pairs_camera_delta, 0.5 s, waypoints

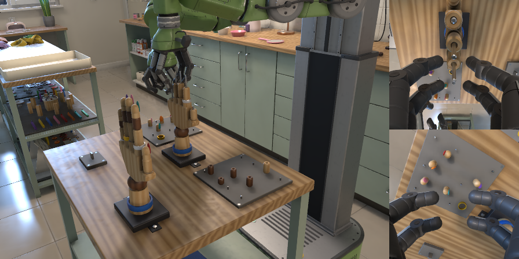R -100 -124 1153, 4 91 41, 89 14 -42, 33, tips 18 -24 131, 18 24 130, -18 24 130, -18 -24 130. L -61 -133 959, 4 91 41, -83 25 -50, 28, tips 19 22 147, 18 -22 147, -18 -21 146, -18 21 146. Base. Camera 1269, -5 -91 -40

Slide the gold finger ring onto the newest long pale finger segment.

R: position x=-2 y=+17 z=-7 rotation rx=-0.1 ry=-1.5 rz=-0.8 thumb thumb_x=+0 thumb_y=-1 thumb_z=+0 index index_x=+0 index_y=+0 index_z=+0 middle middle_x=+0 middle_y=+0 middle_z=+0 ring ring_x=+0 ring_y=+0 ring_z=+0 | L: position x=+33 y=-60 z=-50 rotation rx=-0.3 ry=-2.9 rz=-1.3 thumb thumb_x=+0 thumb_y=+0 thumb_z=-1 index index_x=+0 index_y=+0 index_z=+0 middle middle_x=+0 middle_y=-1 middle_z=+0 ring ring_x=+0 ring_y=+1 ring_z=+0 | base forward=+0 left=+0 turn_left=+0.0
